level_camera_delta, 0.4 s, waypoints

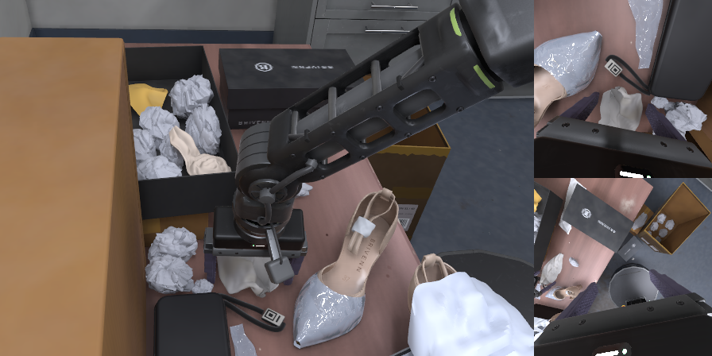R 301 225 858, 0 100 0, 57 0 82, 110. L 33 582 446, -1 98 21, -100 0 -5, 100. Camera 600, 7 66 75, 100 -10 0

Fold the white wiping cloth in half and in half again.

R500500500500500500500 L498503527500497500500
